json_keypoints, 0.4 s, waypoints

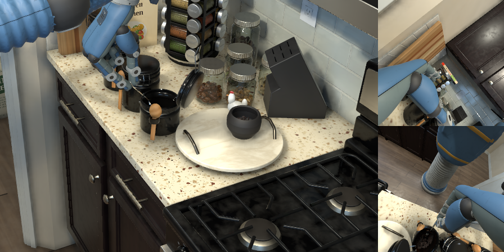R 739 27 1083, 42 -3 -91, -90 14 -42, 0, tips 28 63 198, 32 84 200, 11 72 101, -19 69 90. L 703 307 1174, 74 -68 -2, -67 -73 -9, 154, tips 26 17 196, 37 -167 199, 7 -168 200, -22 -169 194. Camera 128 -1282 1891, 44 71 -55, 87 -50 5
{"right": {"points": [687.9, 31.1, 1191.5, 747.5, 25.8, 1087.0, 729.5, 28.7, 1078.6], "thumb": [28.1, 63.0, 197.8], "index": [31.9, 84.3, 200.1], "middle": [10.9, 72.4, 100.7], "ring": [-19.3, 68.6, 89.9]}, "left": {"points": [614.1, 388.4, 1176.5, 644.0, 243.6, 1166.8, 761.1, 370.9, 1182.1], "thumb": [26.5, 17.3, 196.4], "index": [37.1, -167.0, 198.5], "middle": [7.0, -167.6, 199.6], "ring": [-22.1, -168.7, 193.6]}}

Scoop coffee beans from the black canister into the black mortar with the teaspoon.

{"right": {"points": [717.9, 29.7, 1159.4, 771.7, 24.3, 1051.7, 753.2, 27.2, 1044.3], "thumb": [31.7, 81.3, 191.7], "index": [33.9, 65.3, 192.8], "middle": [11.0, 72.4, 100.6], "ring": [-19.3, 68.6, 89.8]}, "left": {"points": [614.1, 388.5, 1176.5, 643.7, 243.7, 1166.9, 761.1, 370.7, 1182.5]}}
